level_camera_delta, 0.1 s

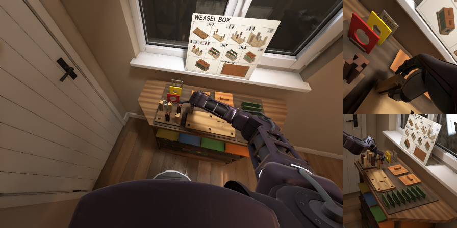R 134 614 439, 4 100 -3, 21 2 98, 34, tips 13 16 105, 20 62 105, 5 63 105, -8 33 52, -18 34 46. Base. Head 3 58. Camera 722, 0 85 52, 100 0 0

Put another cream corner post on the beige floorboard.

R500494501500500500501t500500500i500500500m500500500r500500502l500500501
